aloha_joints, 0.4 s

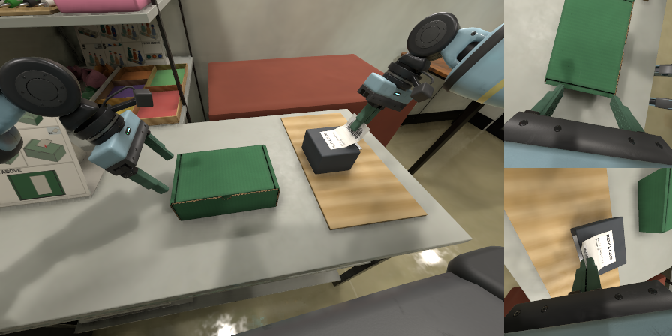R joints 128 62 -86 82 109 -90 -154, 560 -384 122, 2 34 -94, 7 94 34, 0. L joints 127 42 -86 103 108 -75 -33, 515 111 117, -2 -42 -91, -100 5 0, 86. Torso joints 319. Base. Head -13 48. Camera 218 -18 417, 65 -15 -75, -22 -98 0
[2.213, 0.730, -1.502, 1.791, 1.878, -1.304, -0.570, 0.78, 2.239, 1.081, -1.509, 1.434, 1.910, -1.577, -2.689, 0.00, 0.319, 0.000, 0.000, 0.000, -0.221, 0.842]

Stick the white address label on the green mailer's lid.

[2.212, 0.729, -1.502, 1.790, 1.878, -1.304, -0.570, 0.78, 2.312, 1.037, -1.475, 1.407, 1.929, -1.665, -2.637, 0.00, 0.319, 0.000, 0.000, 0.000, -0.220, 0.842]
